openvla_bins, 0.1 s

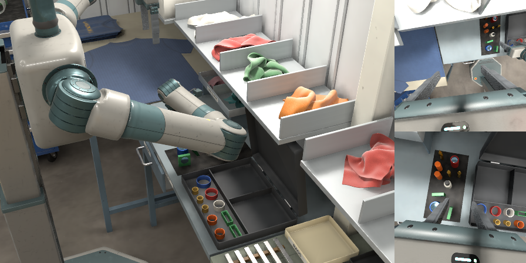R -1 48 1801, 34 69 64, 35 53 -77, 70. L -176 -371 1867, 2 82 58, 35 53 -77, 128. Base. Camera 1191, -2 -81 -58

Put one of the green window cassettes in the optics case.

125 129 130 127 128 130 140 128 128 128 128 128 128 255 128 128 128
